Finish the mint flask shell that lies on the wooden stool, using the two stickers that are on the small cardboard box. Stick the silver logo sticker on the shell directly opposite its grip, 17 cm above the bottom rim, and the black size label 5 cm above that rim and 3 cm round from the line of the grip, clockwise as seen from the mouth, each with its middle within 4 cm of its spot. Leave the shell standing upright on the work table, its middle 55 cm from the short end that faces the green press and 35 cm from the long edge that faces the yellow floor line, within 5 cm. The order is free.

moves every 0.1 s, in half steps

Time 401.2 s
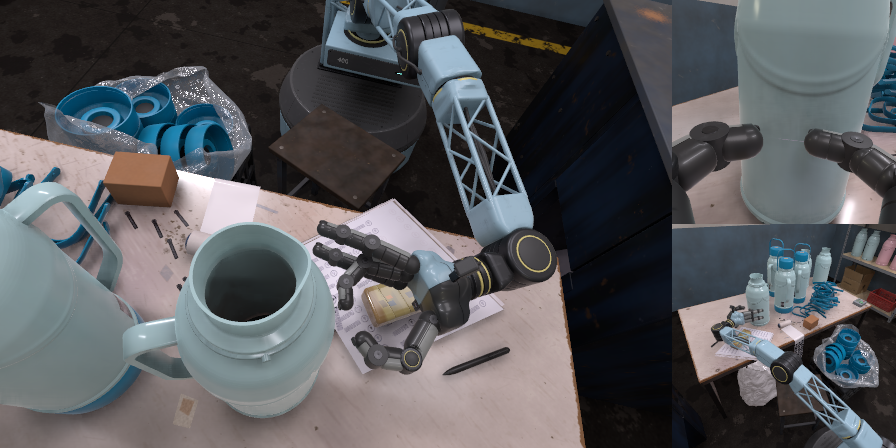C558 R521617279407500462462500593030t500472658i530625657m500526660r470622659e562607418

R488492497
R490490498
R493490497
R493490497
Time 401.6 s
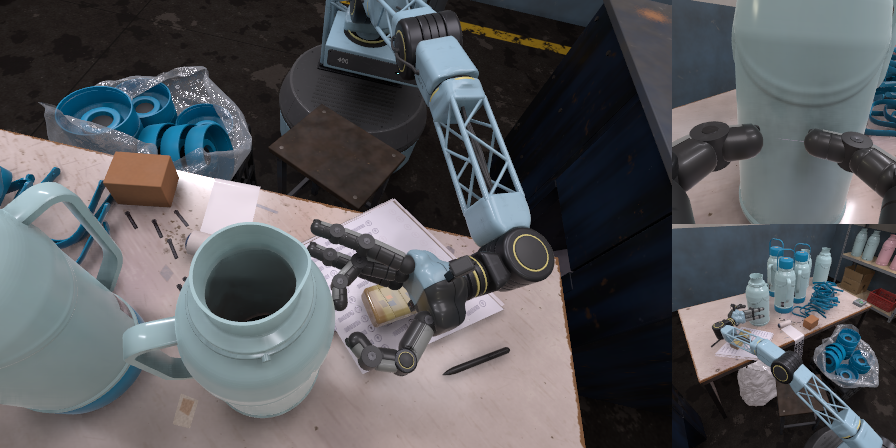C558 R518615278407500462462500593030t500472658i530625657m500526660r470622659e561607417

R494492498
R494492500
hold
R498498499
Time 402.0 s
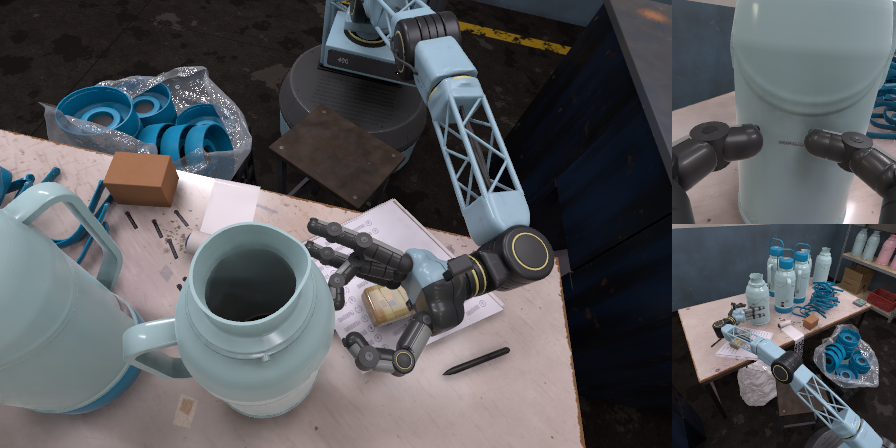C558 R517613278407500462462500593030t500472658i530625657m500526660r470622659e560607417

hold
hold
hold
R498498499
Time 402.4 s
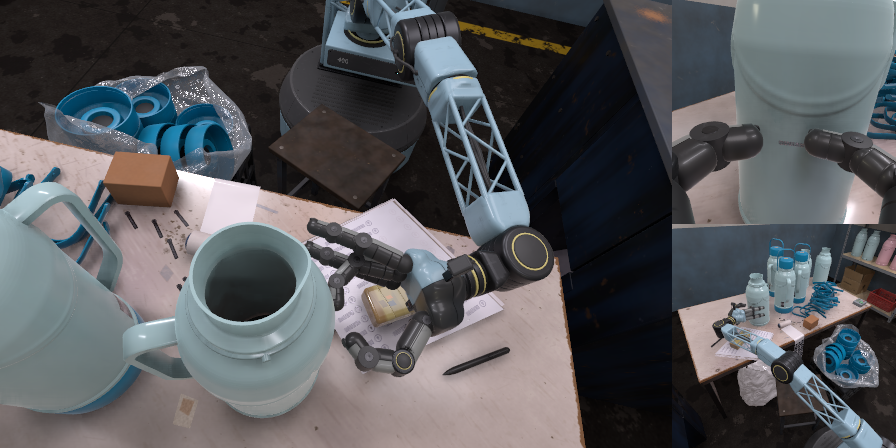C558 R517613278407500462462500593030t500472658i530625657m500526660r470622659e560608417

R497496497
R497496497506500502500
R499498497511500504500
R498500499520500508500
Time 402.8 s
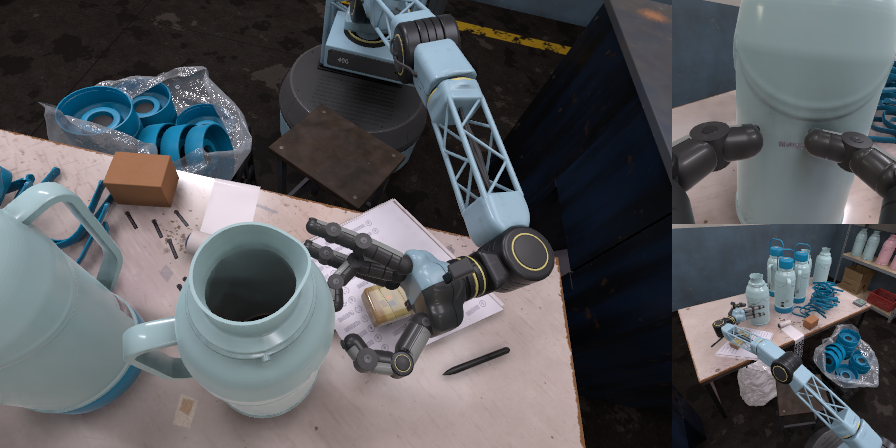C558 R517613277407500462462496593030t500472658i530625657m500526660r470622659e560609417

R498506499528500511500
R498508499532500513500
R501506498533500513500
R501506498535500514500
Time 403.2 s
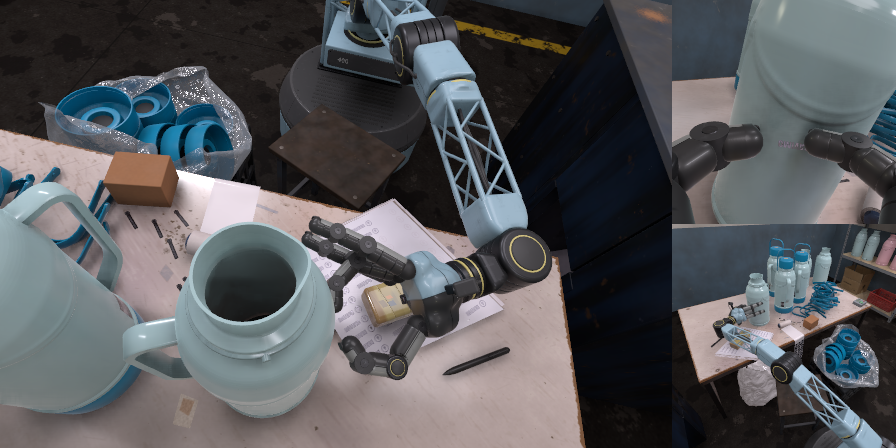C558 R517614277407500462464472589030t500472658i530625657m500526660r470622659e561609417

R500506500535500514500
R499508502535500514500
R499506502533500513500
R499506502532500513500
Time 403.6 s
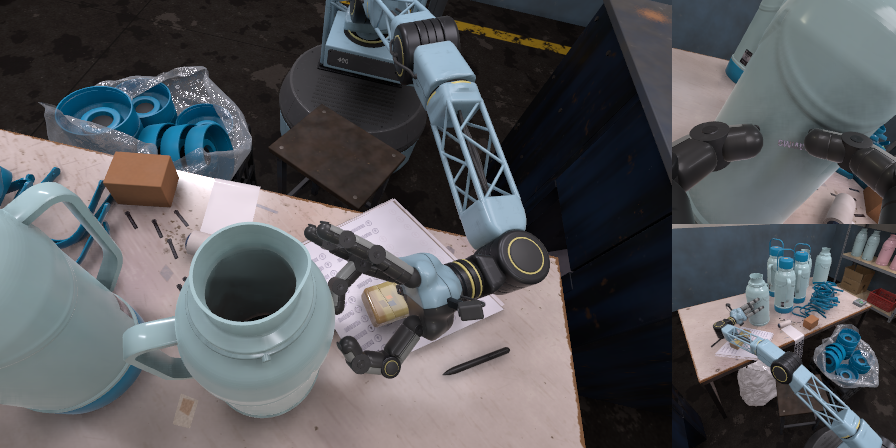C558 R517616277407500462468447578030t500472658i530625657m500526660r470622659e560609417

R497506501530500512500
R497504501526500510500
R499504502519500507500
R499500502509500504500
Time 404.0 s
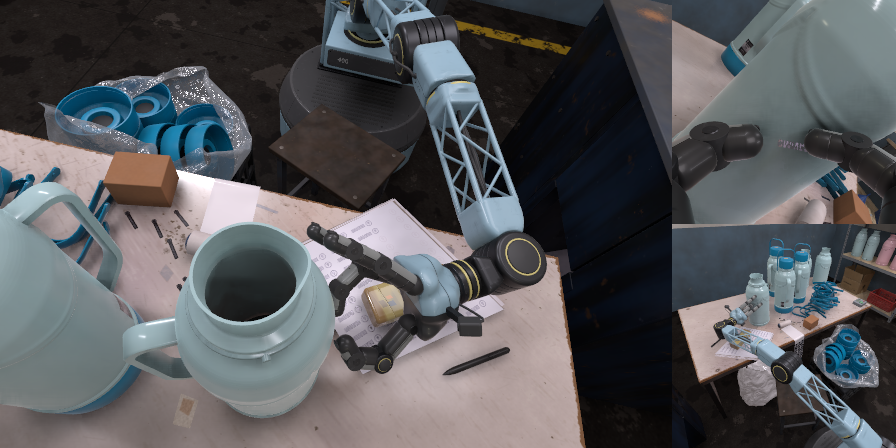C558 R516617277407500462472431567030t500472658i530625657m500526660r470622659e560609417

R500500500
hold
hold
hold
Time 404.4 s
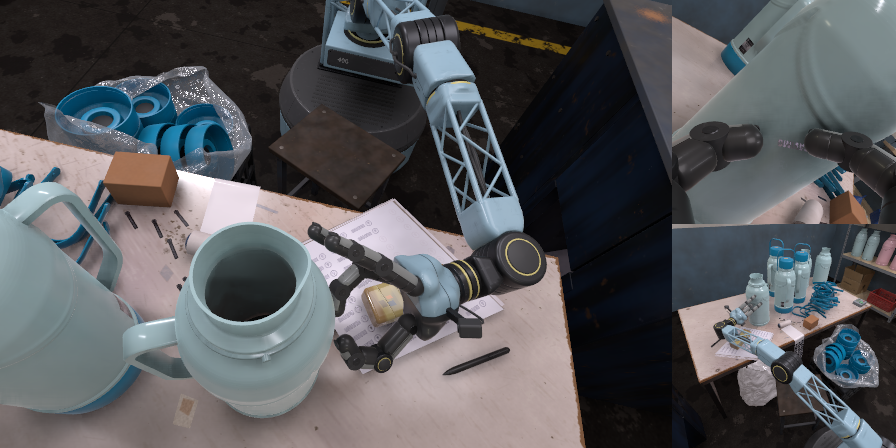C558 R517617277407500462473430566030t500472658i530625657m500526660r470622659e560609417

hold
hold
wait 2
R501502503511500504500
R501506503522500509500
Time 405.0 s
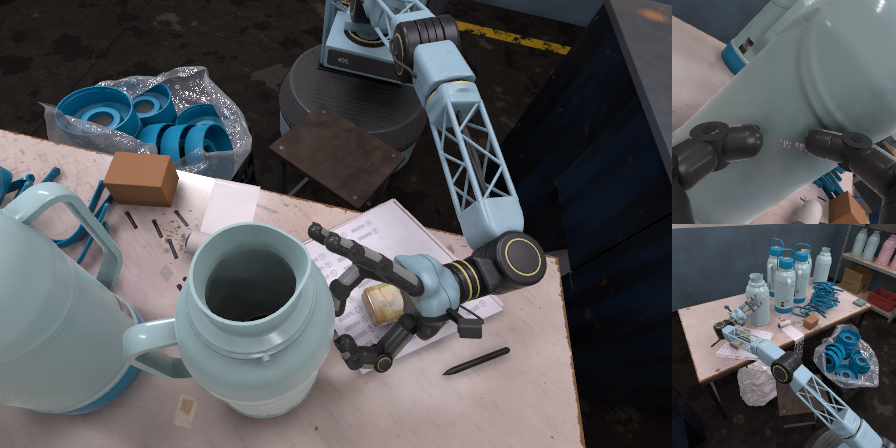C558 R517617277407500462474427564030t500472658i530625657m500526660r470622659e560608417

R500510504530500512500
R499514504533500513500
R499512504535500514500
R497512503535500514500
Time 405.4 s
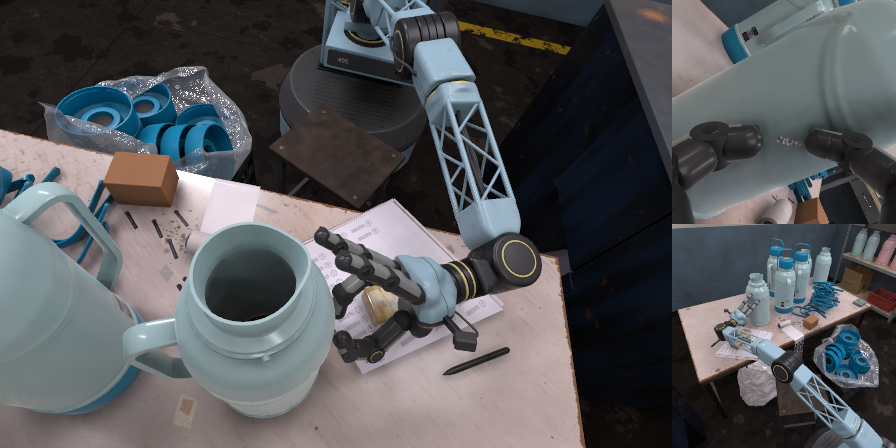C558 R517620278407500462482412544030t500472658i530625657m500526660r470622659e560607417

R498510506535502514500
R498510506535502514500
R498508506533500513500
R498506506533500513500
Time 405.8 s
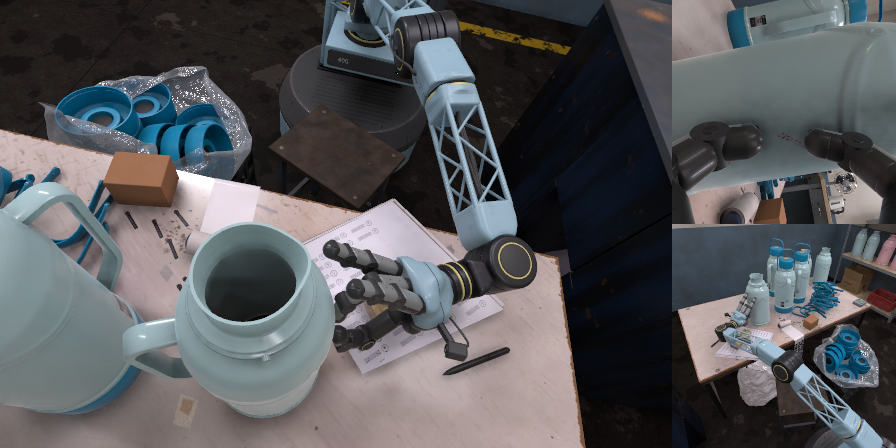C558 R516622279407500462492402520030t500472658i530625657m500526660r470622659e560606418

R498504506533500513500
R498502506532500513500
R495496507528500511500
R498496506526500510500
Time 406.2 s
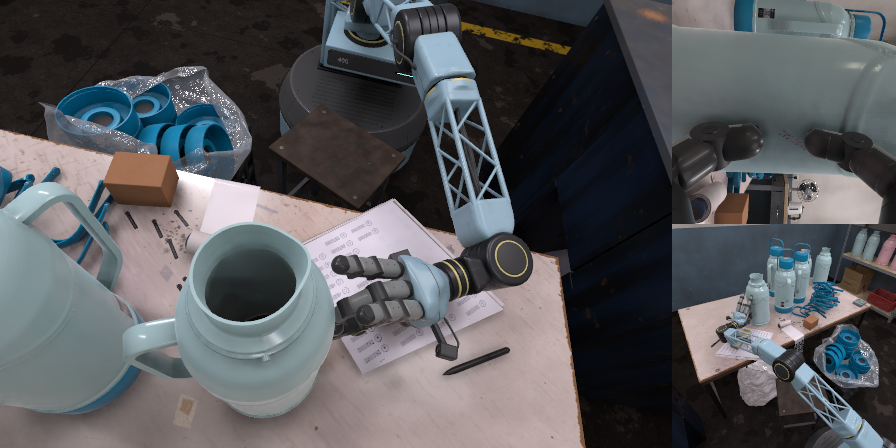C558 R516622280407500462500400500030t500472658i530625657m500526660r470622659e559604419

R499496504522500509500
R499496504517500505500
R499498502510500502500
hold
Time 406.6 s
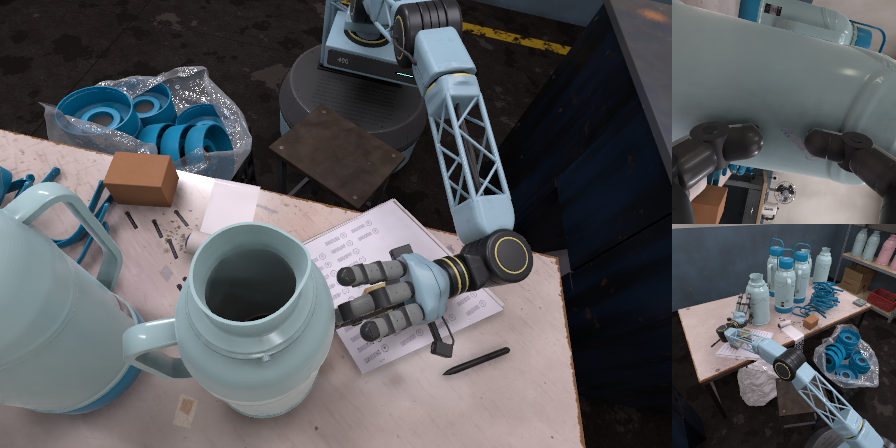C558 R515621281407500462506401485030t500472658i530625657m500526660r470622659e559602419

hold
hold
hold
R500500496
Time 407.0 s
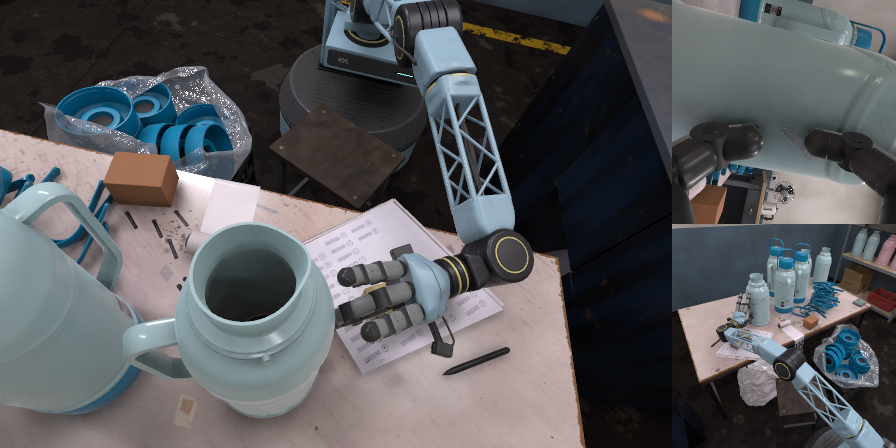C558 R515621281407501462506401484030t500472658i530625657m500526660r470622659e559602419

R501498492
R502498490501498498500
R500496489501496498500
R497494490501496498500
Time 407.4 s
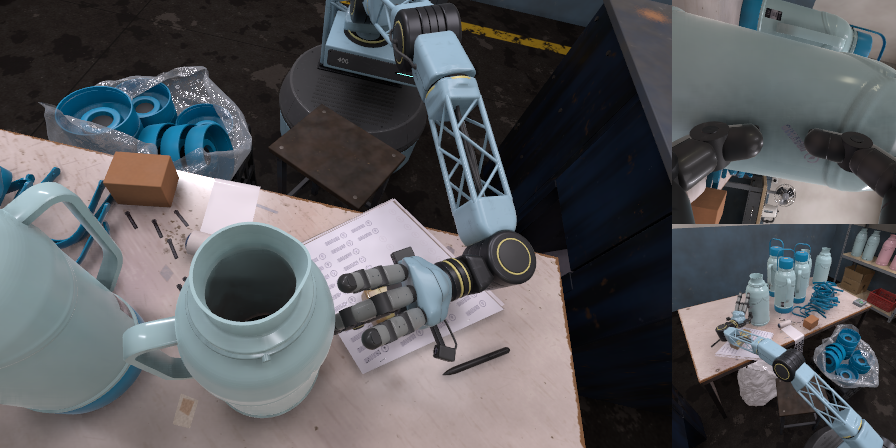C558 R516621279408502461505401484030t500472658i530625657m500526660r470622659e559604418

R500498489501496496500
R501496492
R500496494
hold
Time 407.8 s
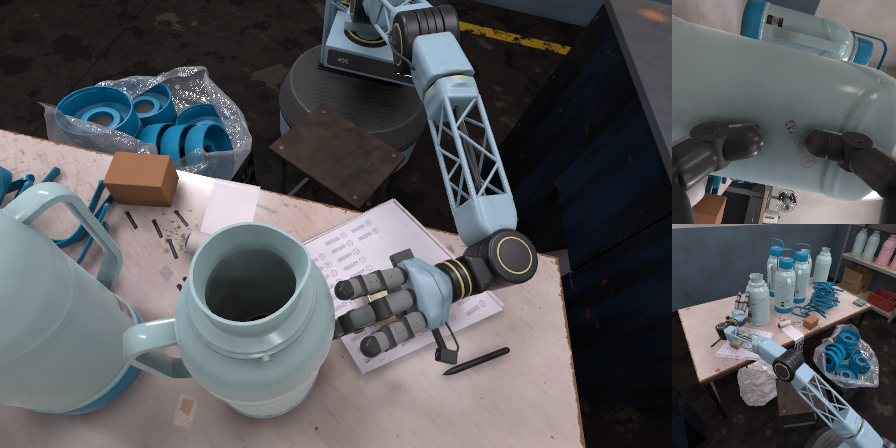C558 R516620277409503460504401483030t500472658i530625657m500526660r470622659e559605418

hold
hold
hold
hold
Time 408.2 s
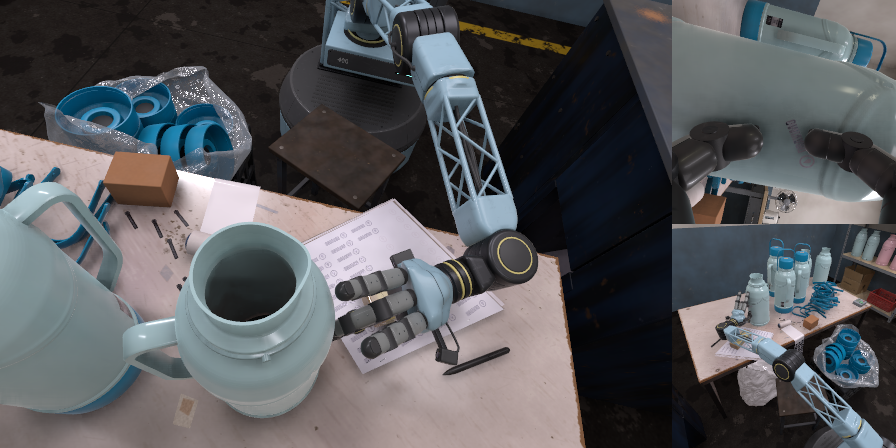C558 R516620277409503459504401483030t500472658i530625657m500526660r470622659e559605418

hold
hold
hold
hold
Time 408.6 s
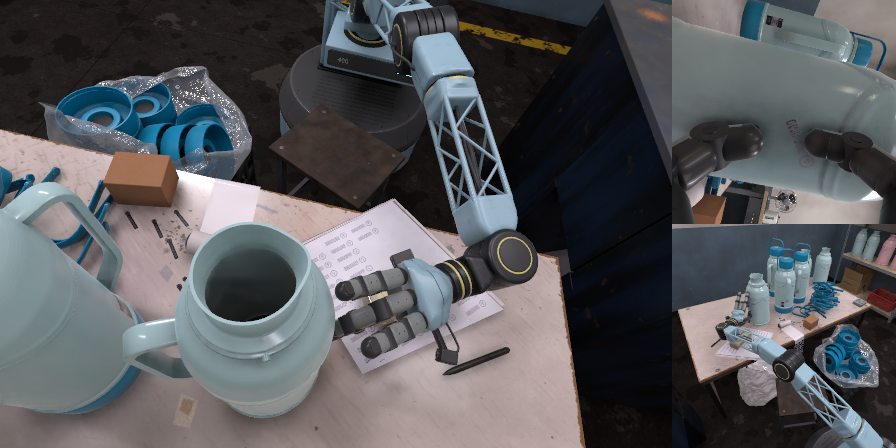C558 R516620277409503459504401483030t500472658i530625657m500526660r470622659e559605418

hold
hold
R500500500509500499500
R500500500517498500500
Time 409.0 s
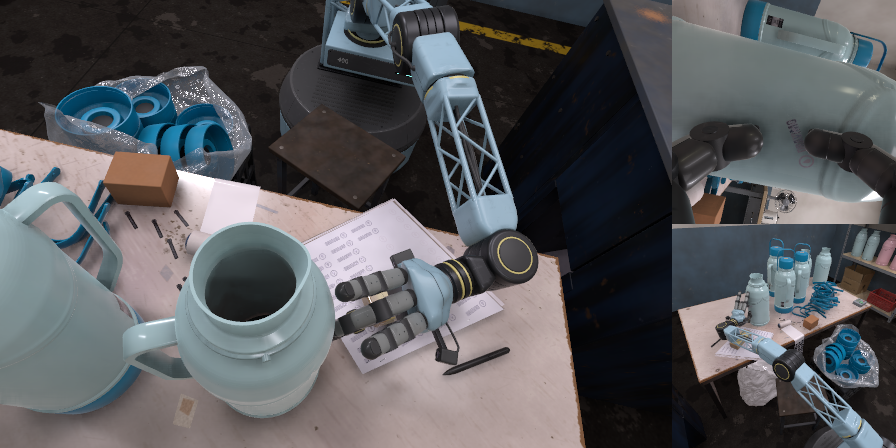C558 R516620277409504459504402481030t500472658i530625657m500526660r470622659e559605418

R499500502521498502500
R499498502521498502500
R500500500517500500500
R498498499511500500500
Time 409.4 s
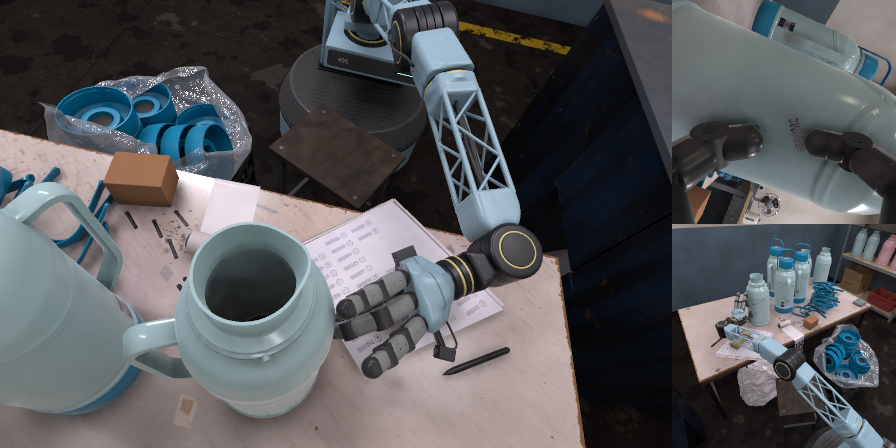C558 R516620277409509459505406467030t500472658i530625657m500526660r470622659e558604418

hold
R499498502
R499500502500500500500
hold
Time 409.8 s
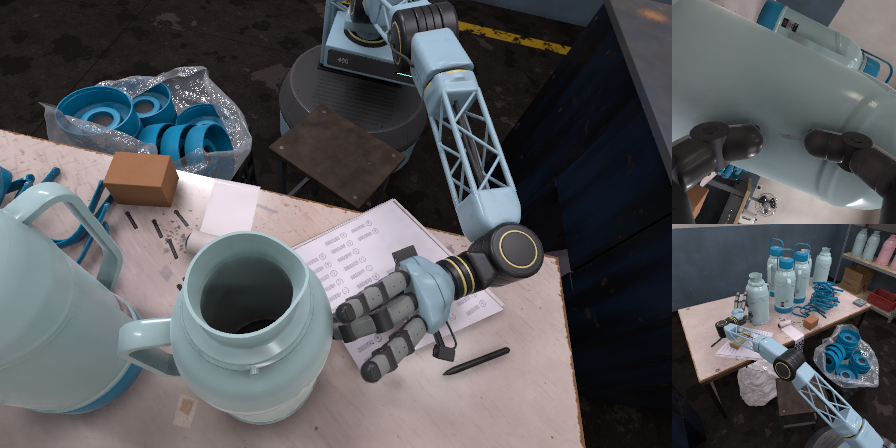C558 R516620277409510459505406465030t500472658i530625657m500526660r470622659e558604418

hold
hold
R502500501
R503500499499500502500
R504500500499500504500
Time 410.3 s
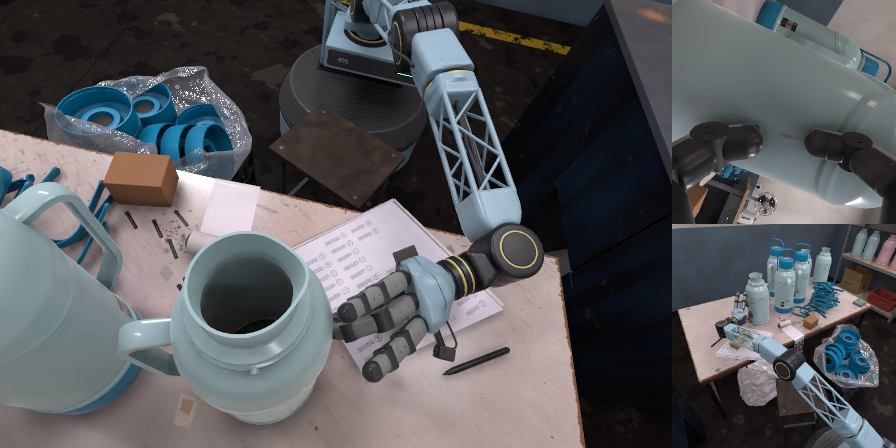C558 R516620277409509459506406466030t500472658i530625657m500526660r470622659e558604418

R506500500499500504500
R506500502498500506500
R504500501
R502500501
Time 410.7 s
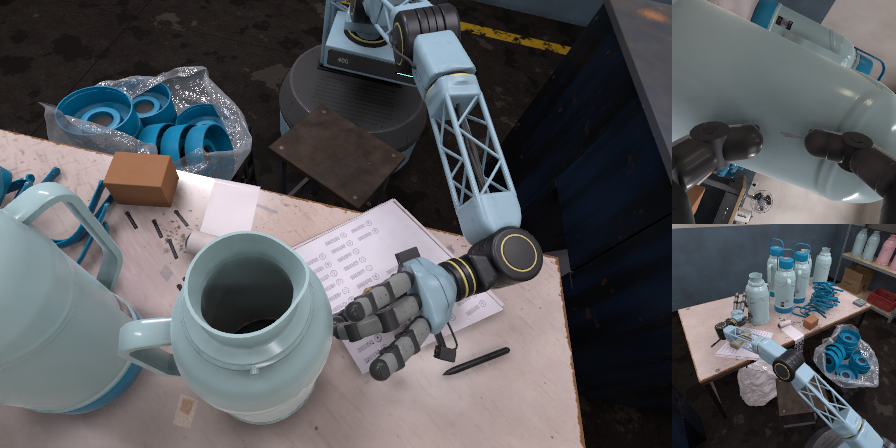C558 R517621277409506459509406467030t500472658i530625657m500526660r470622659e559604418

hold
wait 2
R514500503
R528500507496500500500
R530498505484500496500
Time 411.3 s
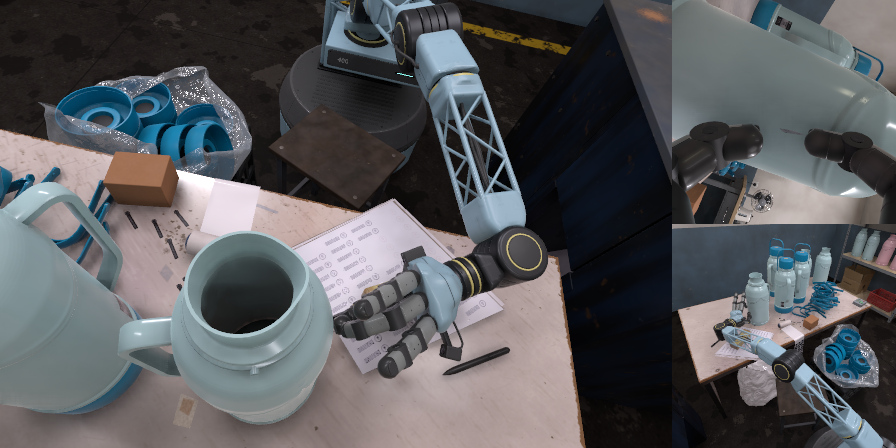C558 R520620278409505459509406468030t500472658i530625657m500526660r470622659e560604419

R516500504474502490500
R507500503467502487500
R504500501463502485500
R500498500463502485500
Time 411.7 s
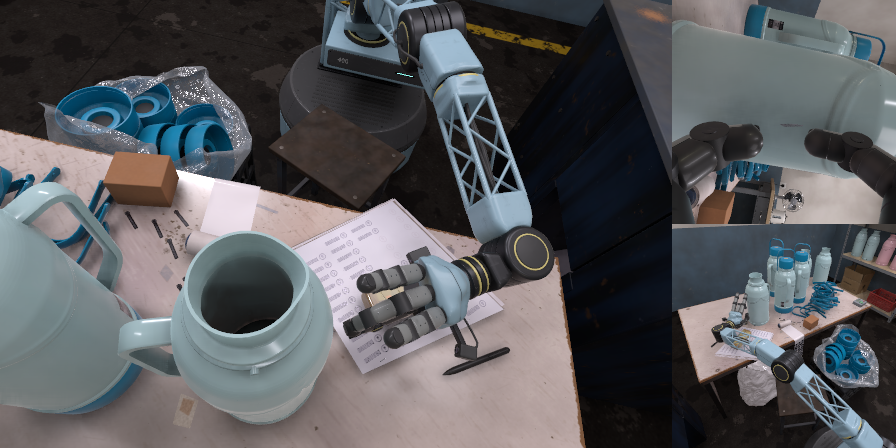C558 R522620278409504459500401490030t500472658i530625657m500526660r470622659e561604419

R500498500465500486500
R500500500465500486500
R502498501463502485500
R500502500465502486500
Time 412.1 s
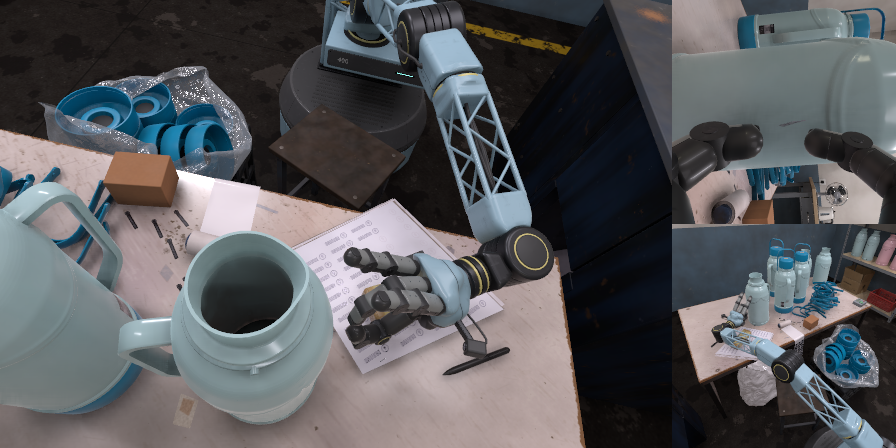C558 R522620278409503459490401513030t500472658i530625657m500526660r470622659e561604419

R500500500465502486500
R500498500465502486500
R502500501463502485500
R502498501463500485500
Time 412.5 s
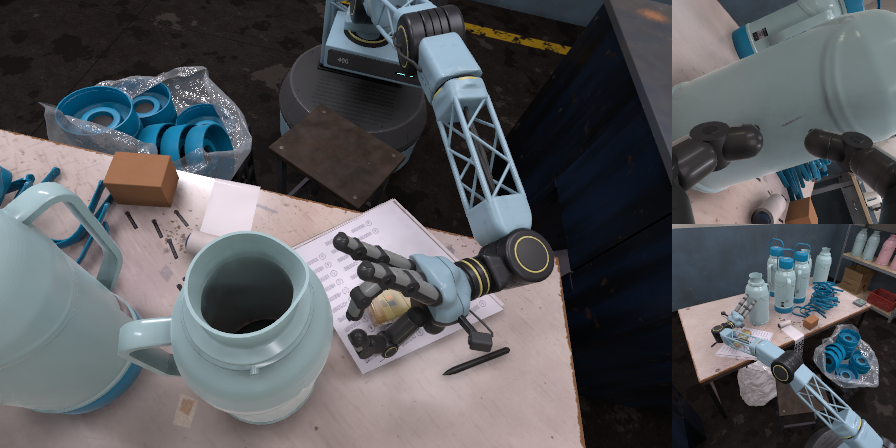C558 R523620278408502460479412542030t500472658i530625657m500526660r470622659e561605418

R500498500465500486500
R498498499465502486500
R498500499465502486500
R498500499465502486500
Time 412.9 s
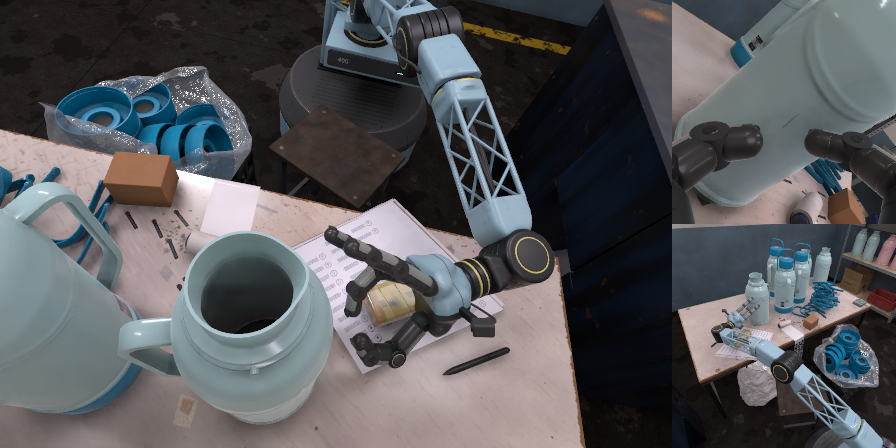C558 R523620278408502460471429564030t500472658i530625657m500526660r470622659e561606418

R497500501464502488500e507506498
R497500501464502488500
R500498500463502485500
R498498499463502485500
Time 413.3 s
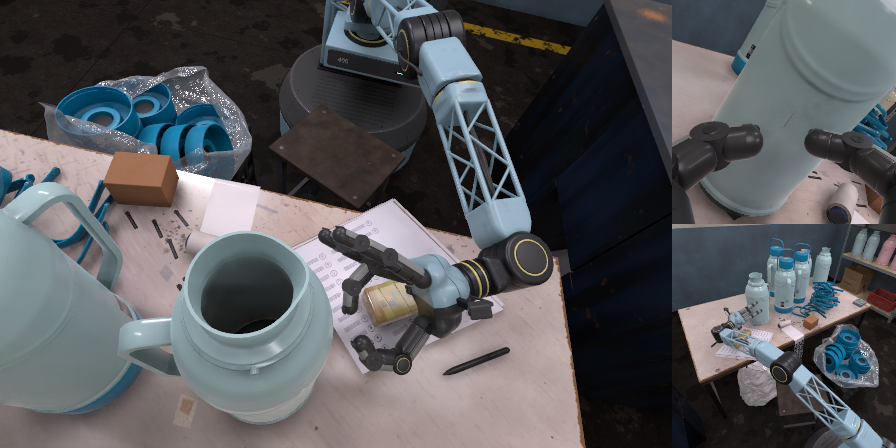C558 R522620278408501461466452581030t500472658i530625657m500526660r470622659e562607418

R500500500465502486500
R500498500465502486500
R500498500465500486500
R498500499467500487500
